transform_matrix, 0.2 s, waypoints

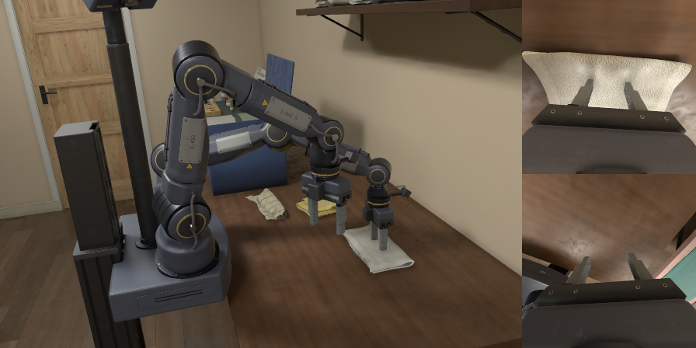R 392 -260 223, 0 1 -100, 49 -87 -1, 70. L 632 -44 24, 0 0 -100, -8 -100 0, 57. Base. Camera 52 -1200 711, 19 92 -33, 97 -23 -8
right matrix: 0.871 0.492 -0.002 0.392 0.492 -0.871 0.008 -0.260 0.002 -0.007 -1.000 0.223; gripper: 0.070
left matrix: 0.997 -0.075 0.001 0.632 -0.075 -0.997 0.000 -0.044 0.001 0.000 -1.000 0.024; gripper: 0.057
base: 0.000 0.000 0.000

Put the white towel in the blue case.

left matrix: 0.997 -0.075 0.000 0.633 -0.075 -0.997 0.000 -0.044 0.000 0.000 -1.000 0.020
